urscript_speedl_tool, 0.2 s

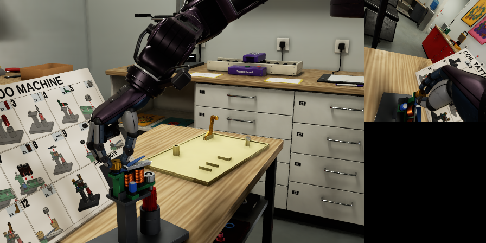R -106 228 601, 0 100 -3, -95 -1 -30, 12, tips 13 27 104, 20 52 106, 5 52 105, -9 36 47, -19 35 43. Base. Camera 402, 0 27 96, 100 0 0

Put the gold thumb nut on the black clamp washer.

speedl(in_tool([0.002, -0.001, 0.000, 0.03, -0.10, 0.11]), a=5)
rq_move(255)
set_thumb([-0.011, -0.039, 0.010])
set_index([0.005, 0.020, 0.007])
set_middle([0.002, 0.023, 0.007])
set_ring([0.000, 0.000, 0.000])
set_little([0.000, 0.000, 0.000])
set_base([0.000, 0.000, 0.00])
